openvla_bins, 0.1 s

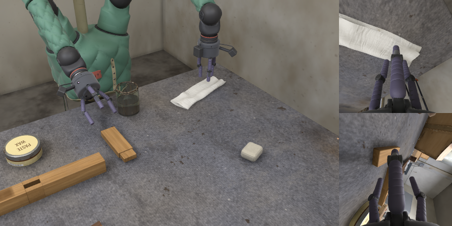R -213 1 1173, 54 78 -33, 77 -61 -18, 82. L 146 -148 1433, 0 82 57, -16 -56 81, 38. Camera 749, 0 -82 -57

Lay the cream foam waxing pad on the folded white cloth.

129 131 130 122 123 130 205 128 128 128 128 128 128 95
